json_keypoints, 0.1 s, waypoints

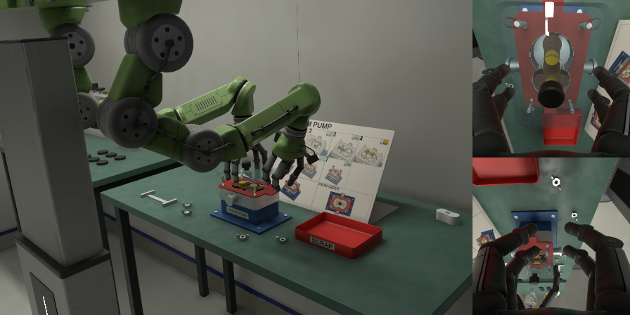R 437 -189 1031, 0 38 -93, -100 1 0, 35, tips 18 -25 147, 18 26 147, -18 25 146, -18 -26 147. L 491 -4 1007, 0 -1 -100, 100 -1 0, 111, tips 19 64 147, 18 -63 147, -18 -63 146, -18 64 146. Base. Camera -458 -998 1465, 65 71 -29, 72 -69 -7
{"right": {"points": [436.4, -234.4, 1142.0, 464.1, -189.6, 1030.8, 409.1, -189.3, 1030.8], "thumb": [18.3, -25.4, 146.5], "index": [18.4, 25.6, 146.5], "middle": [-18.4, 25.3, 146.5], "ring": [-18.4, -25.7, 146.5]}, "left": {"points": [491.1, -2.8, 1127.5, 556.8, -4.2, 1007.5, 425.7, -2.9, 1007.4], "thumb": [18.7, 64.0, 146.7], "index": [18.4, -63.1, 146.9], "middle": [-18.4, -62.6, 146.5], "ring": [-18.4, 63.9, 146.3]}, "base": [0.0, 0.0, 0.000]}

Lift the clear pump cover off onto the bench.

{"right": {"points": [435.9, -233.9, 1141.8, 464.0, -189.5, 1030.5, 409.5, -189.2, 1030.3], "thumb": [18.3, -25.7, 146.5], "index": [18.4, 25.7, 146.4], "middle": [-18.4, 25.6, 146.4], "ring": [-18.4, -25.8, 146.4]}, "left": {"points": [491.3, -2.8, 1135.5, 550.4, -2.9, 1015.7, 432.9, -3.8, 1015.4], "thumb": [18.7, 63.2, 146.8], "index": [18.4, -60.4, 147.6], "middle": [-18.4, -59.6, 147.5], "ring": [-18.4, 61.1, 147.2]}, "base": [-0.1, 0.1, 0.000]}
